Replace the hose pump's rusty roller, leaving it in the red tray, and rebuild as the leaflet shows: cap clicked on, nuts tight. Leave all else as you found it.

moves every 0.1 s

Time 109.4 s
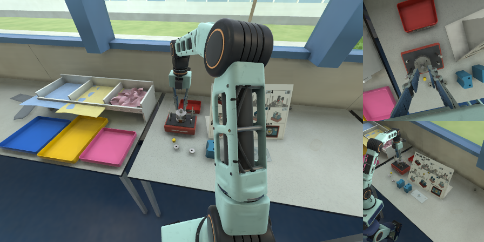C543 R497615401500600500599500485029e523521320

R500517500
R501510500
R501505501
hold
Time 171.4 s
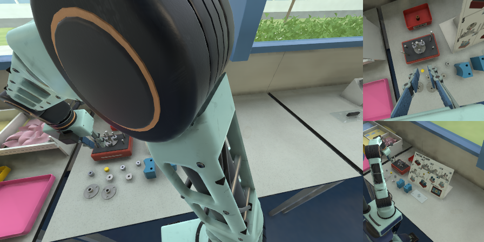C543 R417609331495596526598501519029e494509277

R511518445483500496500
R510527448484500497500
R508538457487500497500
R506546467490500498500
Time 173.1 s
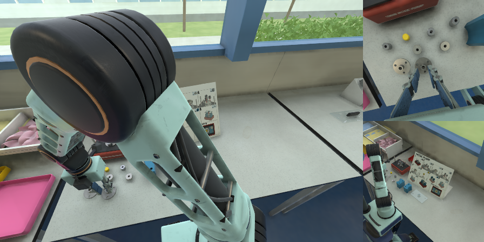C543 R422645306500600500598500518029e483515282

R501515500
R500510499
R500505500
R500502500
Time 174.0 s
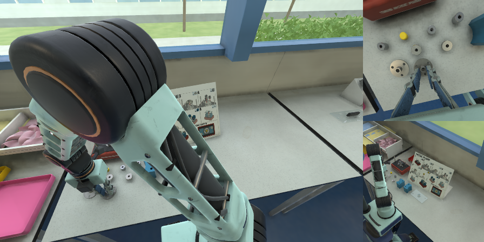C543 R422649305500600500598500518018e481516283

hold
hold
hold
R500496500
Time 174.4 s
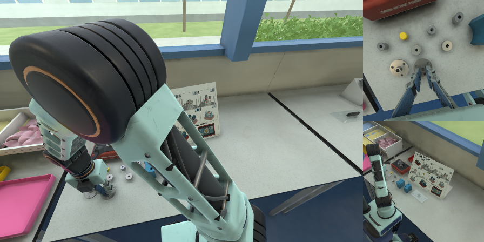C543 R422649305500600500598500518017e481516283

R500490500
R500485500
R500483500
R500487500
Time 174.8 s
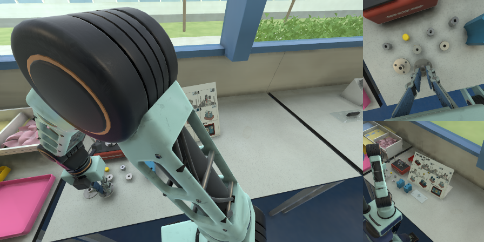C543 R422643305500600500598500518017e484514282

R500493500
hold
hold
hold
R500493500
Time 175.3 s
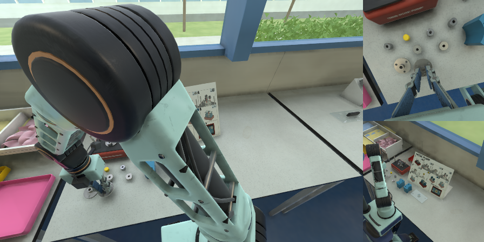C543 R422642305500600500598500518017e485514281

R500484501
R499470504
R498459508
R497453516
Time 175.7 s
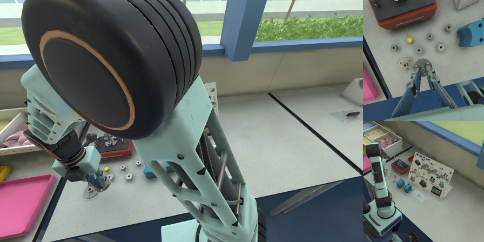C543 R422630307500600501598500518017e490511280

R496454525
R493459535
R491466543
R490477548e485510516
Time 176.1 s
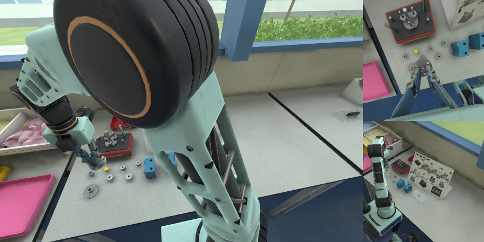C543 R419612321500600500598500518017e492511283

R490483552500500500500
R489490554
R489495554
R489500552
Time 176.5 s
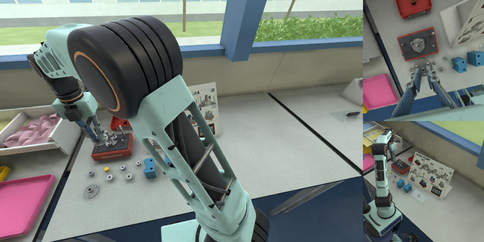C543 R414607344501600499598500518017e483518293

R491503546
R493505533
R496506518
R498504506
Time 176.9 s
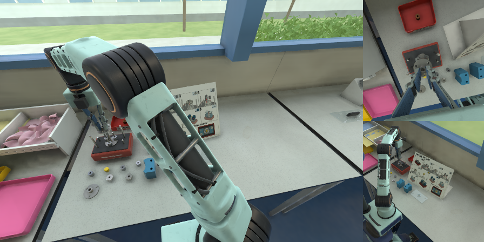C543 R411609359500600499598500518017e478526302

hold
hold
hold
hold
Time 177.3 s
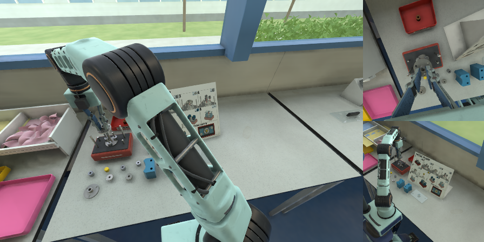C543 R411609359500600500598500518017e477527302

R500505500
R500510500
R500512500
R500510500
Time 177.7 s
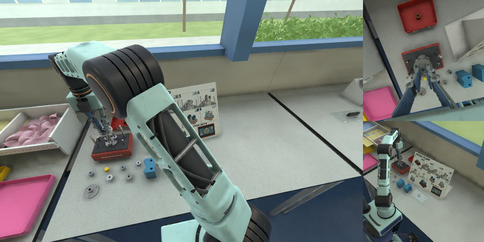C543 R411613359500600500598500518017e477527303

R500512500
R500516500
R500521500
R500523500
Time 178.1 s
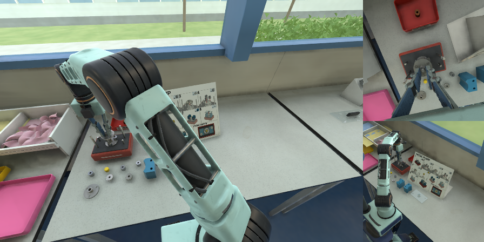C543 R411621359500600500598500518017e476528304

R500521500
R500515500
R500508500
R500504501
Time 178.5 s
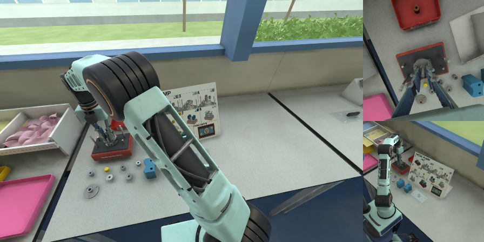C543 R411627359500600500598500518017e475530305

hold
hold
R500500500
R500500500500500500514
R500499500500500500512
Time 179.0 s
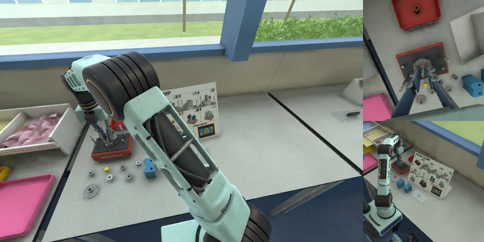C543 R411627359500600500598500518024e475530305

hold
hold
R500499500
R500492500
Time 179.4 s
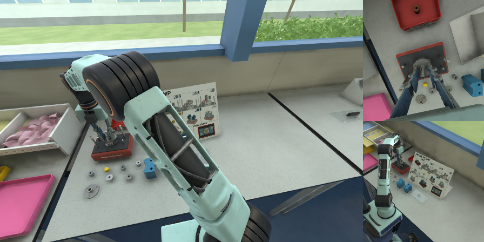C543 R411626359500600500598500518029e475530304

R500483500
R501472500
R500467499500501500504
R497470494500505500500
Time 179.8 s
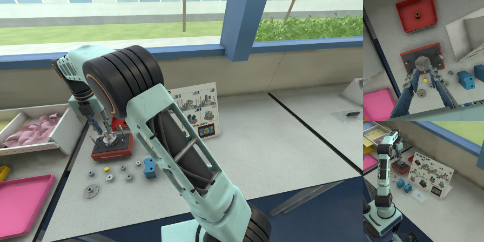C543 R411614359500600500599500516031e477527303

R494477486500512500500
R487487471500525500500
R480495458500537500500
R475507449500544500500
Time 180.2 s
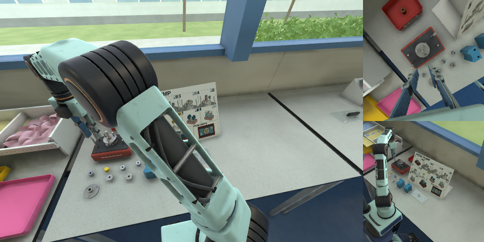C543 R404610345500600501597500475033e476524296

R476518450500545500500
R479533457499539500500
R484546466499531500500
R489553479500520500500
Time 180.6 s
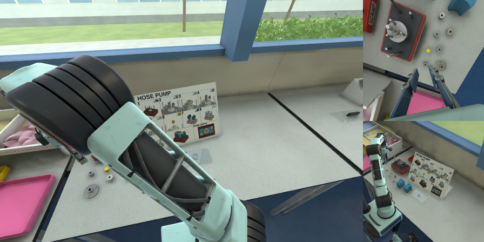C543 R397626328501600500571499429033e469526286

R494551488500511501500
R498540495500505501500
R500525499
R500512500
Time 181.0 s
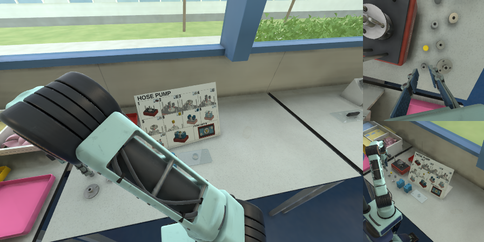C543 R396641326500600500566500425033e464531286

hold
hold
hold
hold
R500508500
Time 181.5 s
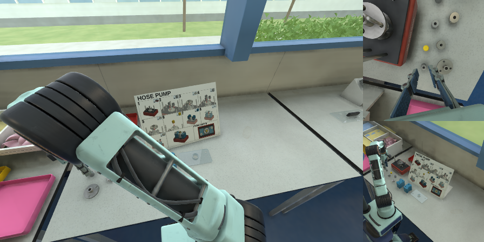C543 R396641326500600500566500425033e463531286

R501517500
R501521500
R500517501
R500512500
